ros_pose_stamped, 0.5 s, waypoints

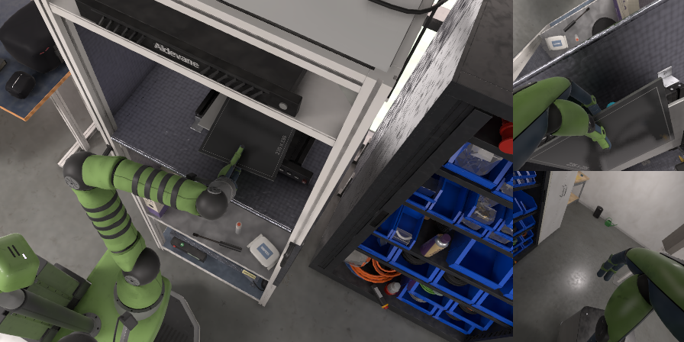R 360 13 980, 0 0 -100, 100 0 0, 118, tips 15 -28 141, 23 110 144, 6 110 144. L 208 610 825, -10 99 -5, -1 5 100, 8, tips 15 -29 147, 23 -52 143, 6 -52 144. Camera 453 82 1891, -15 42 -90, 88 46 7
right_pose: {position: {x: 0.3602, y: 0.0133, z: 0.9805}, orientation: {x: 0.707, y: 0.707, z: -0.001, w: 0.000}}
right_gripper: {position: 0.1181}
right_thumb: {thumb_x: 0.0151, thumb_y: -0.0277, thumb_z: 0.1408}
right_index: {index_x: 0.0232, index_y: 0.1102, index_z: 0.1438}
right_middle: {middle_x: 0.0062, middle_y: 0.1104, middle_z: 0.1438}
left_pose: {position: {x: 0.2081, y: 0.6097, z: 0.8252}, orientation: {x: 0.037, y: -0.725, z: -0.687, w: 0.032}}
left_gripper: {position: 0.0081}
left_thumb: {thumb_x: 0.0148, thumb_y: -0.0291, thumb_z: 0.1467}
left_index: {index_x: 0.0230, index_y: -0.0520, index_z: 0.1434}
left_middle: {middle_x: 0.0060, middle_y: -0.0524, middle_z: 0.1440}

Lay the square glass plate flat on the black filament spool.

right_pose: {position: {x: 0.3609, y: 0.0136, z: 0.9803}, orientation: {x: 0.707, y: 0.707, z: -0.001, w: 0.000}}
left_pose: {position: {x: 0.2010, y: 0.5708, z: 0.8545}, orientation: {x: 0.004, y: -0.691, z: -0.723, w: 0.003}}
left_gripper: {position: 0.0000}
left_thumb: {thumb_x: 0.0159, thumb_y: -0.0399, thumb_z: 0.1466}
left_index: {index_x: 0.0215, index_y: -0.0456, index_z: 0.1411}
left_middle: {middle_x: 0.0058, middle_y: -0.0465, middle_z: 0.1412}
